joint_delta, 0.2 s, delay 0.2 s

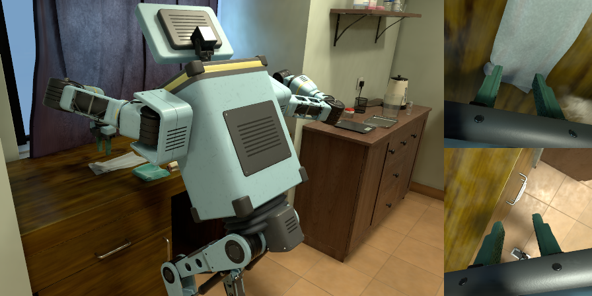R joints 141 125 -92 121 77 -98 43, 242 -631 932, 17 -20 -97, -76 -65 0, 40. L joints 132 28 -116 88 97 -68 -22, 579 157 842, 9 0 -100, -98 -18 -9, 42. Torso joints 366. Base. Camera -730 820 1399, 64 -68 -36, -72 -69 4

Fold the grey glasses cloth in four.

R500500501502500499502500 L500501500500500500499500 B500452500
